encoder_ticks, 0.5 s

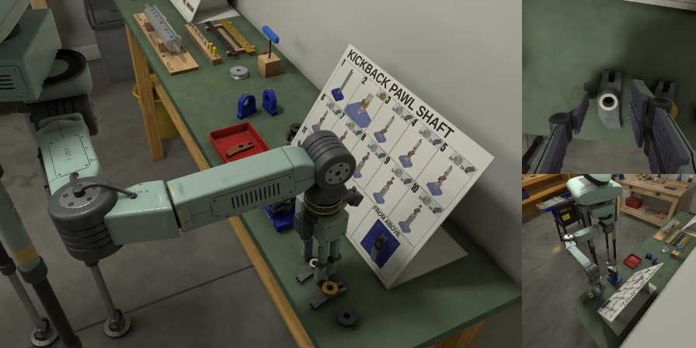R joints 77 97 -85 92 -83 94 -11, 698 -279 29, 0 0 -100, 45 -89 0, 44. Torso joints 619. Base. Camera 545 -843 761, 7 74 -67, 100 -9 0
2921,3148,1078,3089,1100,3122,1920,44,619,0,0,2048

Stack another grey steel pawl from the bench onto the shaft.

2924,3139,1069,3095,1092,3112,1922,25,619,0,0,2048
